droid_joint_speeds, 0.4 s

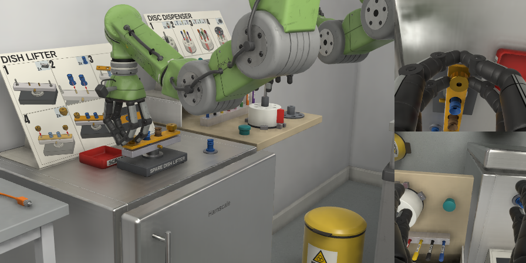R joints 36 -40 95 64 106 164 -20, 354 -394 173, 0 0 -100, 0 100 0, 126, tips 18 -74 147, 18 74 147, -18 74 147, -18 -74 147. L joints -19 8 40 66 119 149 -42, 523 47 92, 0 0 -100, 100 0 0, 0, tips 18 5 145, 18 -6 145, -18 -19 146, -18 16 146. Torso joints 774. Base. Camera -213 927 422, 51 -82 -27, -85 -53 1

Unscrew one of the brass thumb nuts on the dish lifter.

[0.00, 0.00, 0.00, 0.00, 0.00, 0.00, 0.00, 0.00, 0.000, 0.000, 0.000, 0.000, 0.000, 0.000, 0.000, 0.000, 0.000, 0.000, 0.000, 0.000, -0.04, 0.03, -0.22, 0.28, -0.21, 0.24, 1.39, 1.00, 0.000, 0.000, 0.000, 0.000, 0.000, 0.000, 0.000, 0.000, 0.000, 0.000, 0.000, 0.000, 0.000, 0.000, 0.000, 0.000]
